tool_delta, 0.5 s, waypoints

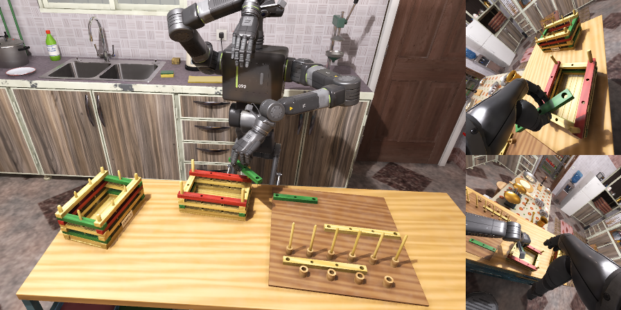R 62 304 1100, 0 100 0, -26 0 -97, 96, tips 15 -12 123, 21 106 124, 4 106 125, -13 107 122, -28 104 102. L 44 631 918, -1 100 0, 81 1 59, 18, tips 15 -30 124, 24 -63 125, 7 -63 125, -10 -42 56, -22 -42 51. Base. Camera 806, 1 54 84, 100 -2 0

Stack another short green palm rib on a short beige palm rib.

R500500500t500500500 L608397505502501572485t501491498i499505499m500504498r500500500l500500500 B500500500
